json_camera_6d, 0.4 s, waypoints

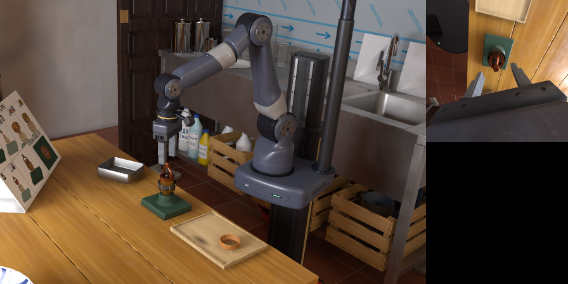R -142 44 1522, -6 93 37, -35 32 -88, 62. Camera 786, 6 -93 -36
{"arm": {"position": [-0.142, 0.044, 1.522], "rotation": [0.935, 0.178, -0.306, -0.350, 0.325, -0.879], "gripper": 0.062}}

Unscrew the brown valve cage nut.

{"arm": {"position": [-0.145, 0.103, 1.546], "rotation": [0.843, 0.244, -0.479, -0.535, 0.278, -0.798], "gripper": 0.062}}
